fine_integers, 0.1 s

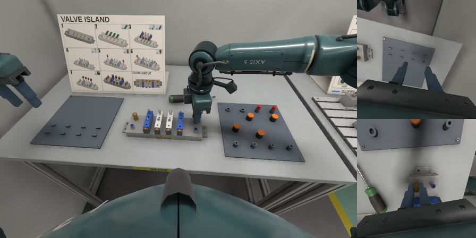R 458 -60 46, 0 0 -100, -100 -9 0, 14. L 415 409 155, 1 0 -100, 7 100 0, 45. Base. Head 0 48. Camera 108 0 427, 67 0 -74, 0 -100 0
45807,-6044,4635,23206,-21168,6,1369,41535,40937,15467,1162,31308,-14,4515,0,0,0,-1,8384

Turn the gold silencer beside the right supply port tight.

45831,-6036,4641,21217,-23161,1,763,41543,40941,15470,1161,31307,-16,4515,-3,20,1,-5,8382
